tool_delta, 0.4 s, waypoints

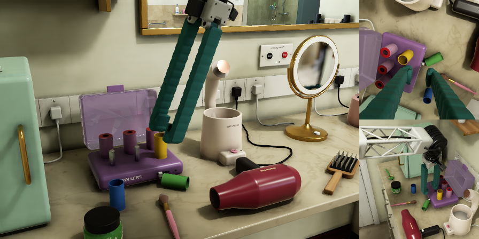R -31 280 768, -33 94 -2, 56 18 -81, 39. Camera 429, 0 32 95, 100 0 0

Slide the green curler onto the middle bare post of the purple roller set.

R537560517519477552506
